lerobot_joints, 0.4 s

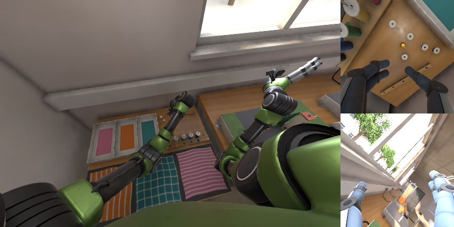R joints 48 13 136 15 -71 30, 463 -636 487, 49 -79 36, -68 -10 72, 126, tips 0 -75 146, 12 74 147, -12 74 147. L joints -44 33 79 -39 -102 -110, 541 -132 105, -3 -1 -100, 79 61 -3, 31, tips 0 24 145, 12 -24 146, -12 -24 146. Torso joints 599. Base. Head -10 55. Camera 104 -15 791, 56 -10 -82, -17 -98 0
{"right_j1.pos": 47.7, "right_j2.pos": 13.5, "right_j3.pos": 136.3, "right_j4.pos": 14.7, "right_j5.pos": -71.4, "right_j6.pos": 29.5, "right_grip.pos": 100, "right_thumb_x.pos": 0.0, "right_thumb_y.pos": -74.9, "right_thumb_z.pos": 145.6, "right_index_x.pos": 11.5, "right_index_y.pos": 73.7, "right_index_z.pos": 146.7, "right_middle_x.pos": -11.5, "right_middle_y.pos": 73.7, "right_middle_z.pos": 146.7, "left_j1.pos": -43.7, "left_j2.pos": 32.6, "left_j3.pos": 78.7, "left_j4.pos": -38.8, "left_j5.pos": -101.7, "left_j6.pos": -110.4, "left_grip.pos": 25, "left_thumb_x.pos": 0.0, "left_thumb_y.pos": 24.3, "left_thumb_z.pos": 145.4, "left_index_x.pos": 11.5, "left_index_y.pos": -23.7, "left_index_z.pos": 145.9, "left_middle_x.pos": -11.5, "left_middle_y.pos": -23.8, "left_middle_z.pos": 146.0, "t1.pos": 598.7, "forward.pos": 0.0, "left.pos": 0.0, "turn_left.pos": 0.0, "pan.pos": -10.0, "tilt.pos": 55.1}

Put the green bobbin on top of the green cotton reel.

{"right_j1.pos": 47.7, "right_j2.pos": 13.5, "right_j3.pos": 136.3, "right_j4.pos": 14.7, "right_j5.pos": -71.4, "right_j6.pos": 29.5, "right_grip.pos": 100, "right_thumb_x.pos": 0.0, "right_thumb_y.pos": -74.8, "right_thumb_z.pos": 145.6, "right_index_x.pos": 11.5, "right_index_y.pos": 73.6, "right_index_z.pos": 146.8, "right_middle_x.pos": -11.5, "right_middle_y.pos": 73.6, "right_middle_z.pos": 146.8, "left_j1.pos": -41.7, "left_j2.pos": 33.3, "left_j3.pos": 71.5, "left_j4.pos": -39.0, "left_j5.pos": -99.0, "left_j6.pos": -102.4, "left_grip.pos": 21, "left_thumb_x.pos": 0.0, "left_thumb_y.pos": 20.5, "left_thumb_z.pos": 144.4, "left_index_x.pos": 11.5, "left_index_y.pos": -22.7, "left_index_z.pos": 145.9, "left_middle_x.pos": -11.5, "left_middle_y.pos": -22.8, "left_middle_z.pos": 146.0, "t1.pos": 598.7, "forward.pos": 0.0, "left.pos": -0.1, "turn_left.pos": 0.0, "pan.pos": -10.0, "tilt.pos": 55.0}
